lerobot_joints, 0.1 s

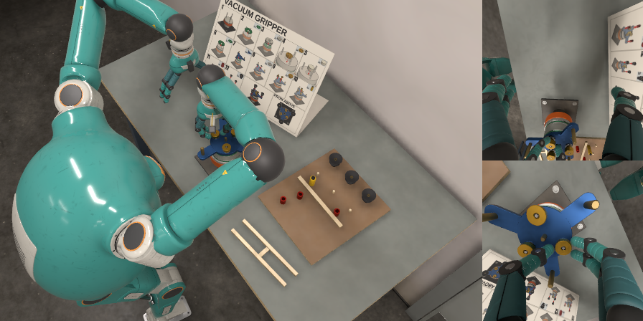R joints 141 41 -92 106 -61 76 117, 380 34 148, 0 0 -100, -88 47 0, 25, tips 0 -22 145, 12 20 146, -12 20 146. L joints 126 85 -80 125 -65 91 72, 384 218 164, -1 0 -100, 100 9 -1, 126, tips 0 84 140, 12 -83 141, -12 -83 141. Torso joints 416. Base. Camera 63 -672 1284, 25 44 -86, 87 -50 0
{"right_j1.pos": 141.1, "right_j2.pos": 40.7, "right_j3.pos": -91.6, "right_j4.pos": 105.9, "right_j5.pos": -60.5, "right_j6.pos": 76.2, "right_j7.pos": 117.0, "right_grip.pos": 20, "right_thumb_x.pos": 0.0, "right_thumb_y.pos": -21.7, "right_thumb_z.pos": 144.7, "right_index_x.pos": 11.5, "right_index_y.pos": 20.1, "right_index_z.pos": 145.8, "right_middle_x.pos": -11.5, "right_middle_y.pos": 19.9, "right_middle_z.pos": 145.9, "left_j1.pos": 125.8, "left_j2.pos": 85.2, "left_j3.pos": -80.3, "left_j4.pos": 125.3, "left_j5.pos": -65.0, "left_j6.pos": 91.0, "left_j7.pos": 72.5, "left_grip.pos": 100, "left_thumb_x.pos": 0.0, "left_thumb_y.pos": 83.8, "left_thumb_z.pos": 140.3, "left_index_x.pos": 11.5, "left_index_y.pos": -82.9, "left_index_z.pos": 141.3, "left_middle_x.pos": -11.5, "left_middle_y.pos": -82.9, "left_middle_z.pos": 141.2, "t1.pos": 415.9, "forward.pos": 0.0, "left.pos": 0.0, "turn_left.pos": 0.0}

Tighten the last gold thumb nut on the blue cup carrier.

{"right_j1.pos": 141.1, "right_j2.pos": 40.7, "right_j3.pos": -91.5, "right_j4.pos": 105.8, "right_j5.pos": -60.4, "right_j6.pos": 76.4, "right_j7.pos": 116.8, "right_grip.pos": 23, "right_thumb_x.pos": 0.0, "right_thumb_y.pos": -23.7, "right_thumb_z.pos": 145.7, "right_index_x.pos": 11.5, "right_index_y.pos": 22.2, "right_index_z.pos": 146.8, "right_middle_x.pos": -11.5, "right_middle_y.pos": 21.8, "right_middle_z.pos": 146.1, "left_j1.pos": 125.8, "left_j2.pos": 85.2, "left_j3.pos": -80.3, "left_j4.pos": 125.3, "left_j5.pos": -65.0, "left_j6.pos": 91.0, "left_j7.pos": 72.5, "left_grip.pos": 100, "left_thumb_x.pos": 0.0, "left_thumb_y.pos": 84.3, "left_thumb_z.pos": 140.6, "left_index_x.pos": 11.5, "left_index_y.pos": -82.3, "left_index_z.pos": 141.5, "left_middle_x.pos": -11.5, "left_middle_y.pos": -82.6, "left_middle_z.pos": 141.6, "t1.pos": 415.9, "forward.pos": 0.0, "left.pos": 0.0, "turn_left.pos": 0.0}
